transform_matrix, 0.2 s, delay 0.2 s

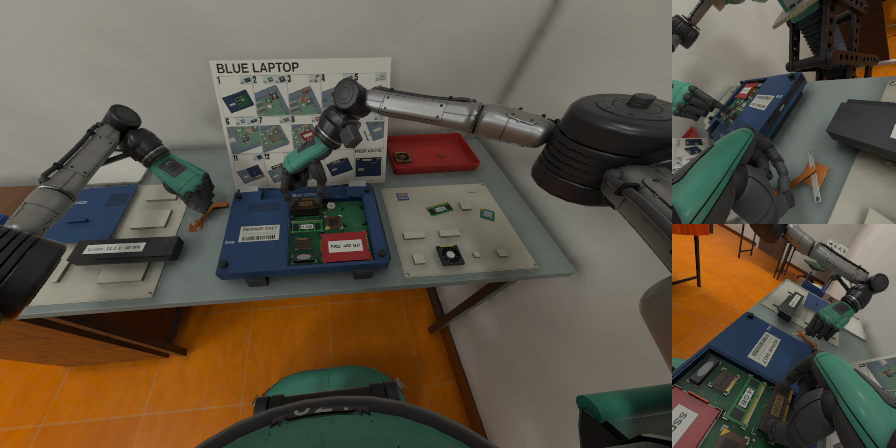R 497 21 64, -21 0 -98, 1 100 0, 27, tips 15 18 125, 15 76 125, 6 44 64, -10 42 57, -21 42 52. L 536 276 2, -5 -8 -100, 52 85 -9, 0, tips 18 -39 106, 19 -51 108, 7 -44 68, -10 -41 60, -22 -41 55. Base. Head -6 46. Camera 137 -8 453, 59 -7 -80, -10 -100 1
right matrix: -0.979 0.006 -0.205 0.497 0.006 1.000 0.000 0.021 0.205 -0.001 -0.979 0.064; gripper: 0.027; thumb: 0.015 0.018 0.125; index: 0.015 0.076 0.125; middle: 0.006 0.044 0.064; ring: -0.010 0.042 0.057; little: -0.021 0.042 0.052
left matrix: -0.851 0.523 -0.047 0.536 0.526 0.847 -0.080 0.276 -0.002 -0.093 -0.996 0.002; gripper: 0.000; thumb: 0.018 -0.039 0.106; index: 0.019 -0.051 0.108; middle: 0.007 -0.044 0.068; ring: -0.010 -0.041 0.060; little: -0.022 -0.041 0.055
base: 0.000 0.000 0.000
head: -0.100 0.798

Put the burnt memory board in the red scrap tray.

right matrix: -0.978 0.032 -0.207 0.498 0.032 0.999 0.005 0.016 0.207 -0.001 -0.978 0.067; gripper: 0.012; thumb: 0.016 0.035 0.121; index: 0.017 0.061 0.123; middle: 0.006 0.045 0.063; ring: -0.010 0.043 0.056; little: -0.021 0.041 0.051
left matrix: -0.851 0.523 -0.047 0.536 0.525 0.847 -0.079 0.276 -0.002 -0.092 -0.996 0.002; thumb: 0.018 -0.041 0.105; index: 0.020 -0.050 0.106; ring: -0.010 -0.042 0.060; little: -0.021 -0.041 0.054
